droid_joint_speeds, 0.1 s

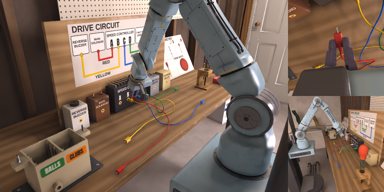R joints -2 32 -7 120 19 4 -15, 573 -44 123, 41 -8 -91, -16 -99 1, 13. Torso joints 531. Camera -63 600 523, 60 -69 -41, -75 -66 0

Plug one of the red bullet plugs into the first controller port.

[0.24, 0.49, 0.32, -0.38, -0.16, -0.15, -0.16, 1.00, 0.001]
